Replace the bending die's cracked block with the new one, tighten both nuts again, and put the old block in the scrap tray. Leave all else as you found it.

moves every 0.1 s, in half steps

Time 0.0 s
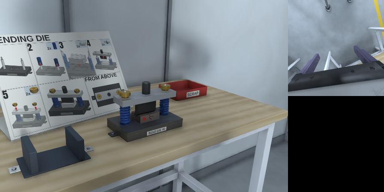C518 R590548368500600500403500475110e659502309

hold
B502498501
B507494505
B515488510
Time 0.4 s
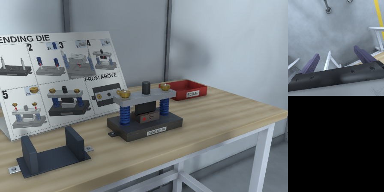C518 R590548370500600500403500474110e659502311

B523482514
B531477519
B537472523
B542468526
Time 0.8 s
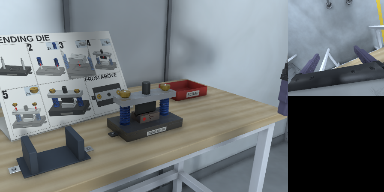C518 R588548385500600500405500468110e660502329

B546464529
B550462532
B553460533
B555459534
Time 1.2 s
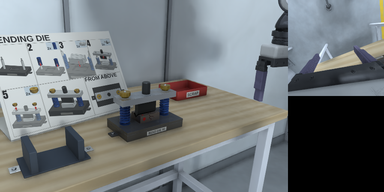C518 R584548410500600500409500460110e661502359

B555459534
B554460534
B552461532
B548463530
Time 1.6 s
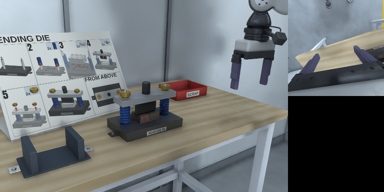C518 R577548435500600500413500451110e658502393

B544466528
B539470525
B533475521
B526480516
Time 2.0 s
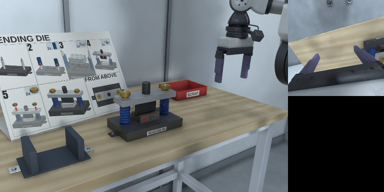C518 R570548452500600500417500445110e654502417

B518485512
B511491507
hold
hold
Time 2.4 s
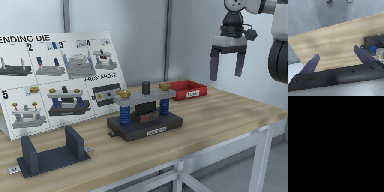C518 R568548457500600500417500443110e652502425

hold
hold
hold
R498494498500494500500
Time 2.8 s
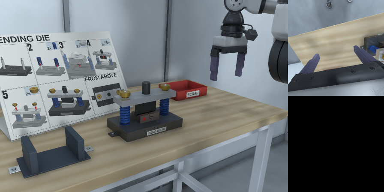C518 R569548456500600500418500443110e653502425

R494488499500488500500
R483486498500480500500
R474486495500474500460
R464488494500468500460
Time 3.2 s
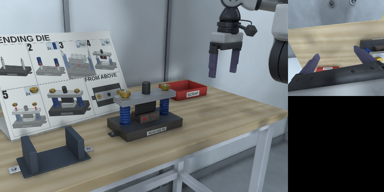C518 R565545456500600500428500431110e650502428

R455492492500466500460
R451494490500464500500
R448496489500464500460e460494542
R446498489500464500460e454494543
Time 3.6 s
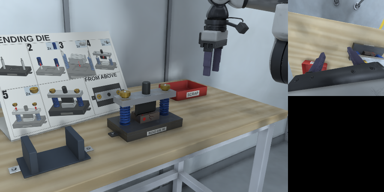C518 R554544454500600500449500414064e643502437

R444498490500464500472e452496543
R444500490500462500500e452498541
R444500490500462500500e451498539
R444500490500464500500
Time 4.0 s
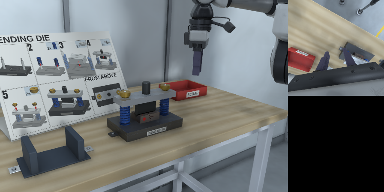C518 R542544452500600500474500403044e633501446

R444500490500464500500
R444500490500464500500
R444500490500464502500
R444500490500464502500
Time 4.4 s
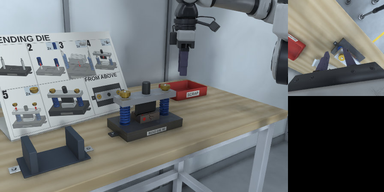C518 R531544449500600500500500400044e621501453

R444500488500464500500e444496527
R448500489500466500500
R457502491500472500500
R470506494500480500500
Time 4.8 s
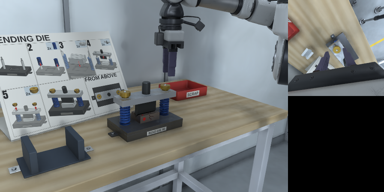C518 R521544447500600500523500403044e610501458

R481510496500488500500
R491508498500494502500
hold
hold
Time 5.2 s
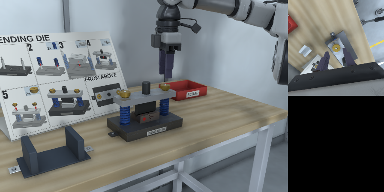C518 R519545447500600500527500404044e607503459

R500500500
R500502500
R500510500
R502520500
R502534500
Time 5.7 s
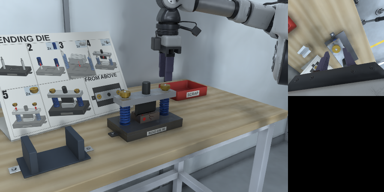C518 R519548447500600500527500404044e607504460

R502540500
R502536498e502510500
R500524498e500506500
R500512500e500504500
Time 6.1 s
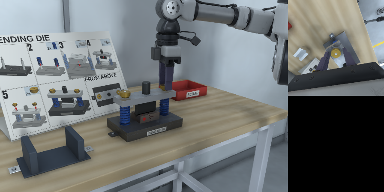C518 R519555446500600500527500404044e608507460

hold
hold
R500500500500500500472
R500500500
hold
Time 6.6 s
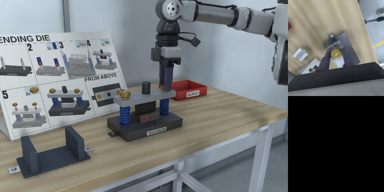C518 R519555447500600500527500404030e608507460

hold
hold
hold
R500500500500492500500
R500500500500454500500
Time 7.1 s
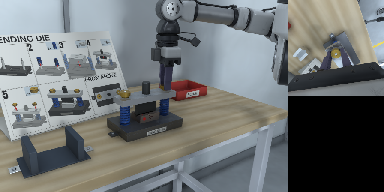C518 R519555447500600500527500404029e608507460

R500500500500414498500e497520505
R500500500500392498500
R500498500498388500500e500502500
R500498500498388500500e503484497
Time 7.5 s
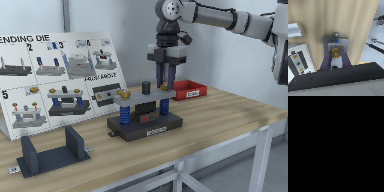C518 R519555447500600500584500446029e608511460

R500498500500388498500
R500500500500388498500e495512503
R500498500498388500500e502488498
R500498500498388500500e503484497
